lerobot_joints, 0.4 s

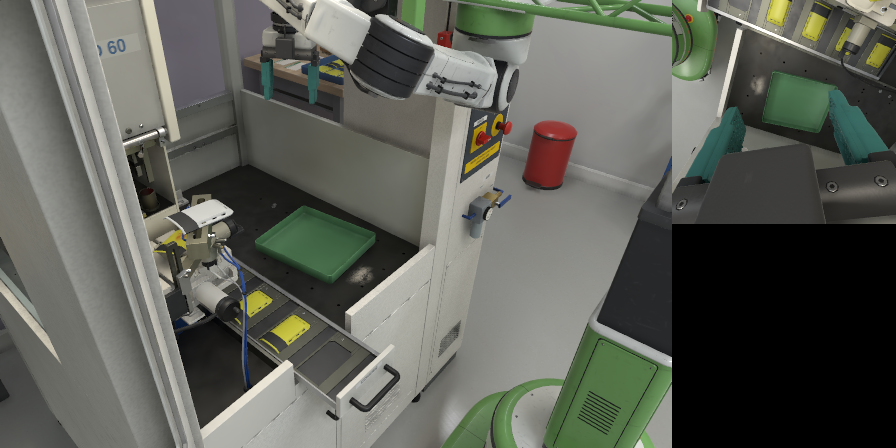R joints -99 108 72 107 -109 -103 -134, 610 265 596, -2 8 -100, 85 53 2, 80. Torso joints 509. Camera -110 929 962, 55 -61 -57, -74 -67 0
{"j1.pos": -99.5, "j2.pos": 108.5, "j3.pos": 72.0, "j4.pos": 107.3, "j5.pos": -109.3, "j6.pos": -102.8, "j7.pos": -134.1, "grip.pos": 85, "t1.pos": 509.1}

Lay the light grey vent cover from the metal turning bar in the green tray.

{"j1.pos": -101.1, "j2.pos": 108.2, "j3.pos": 79.5, "j4.pos": 104.8, "j5.pos": -91.9, "j6.pos": -100.8, "j7.pos": -116.0, "grip.pos": 85, "t1.pos": 509.6}
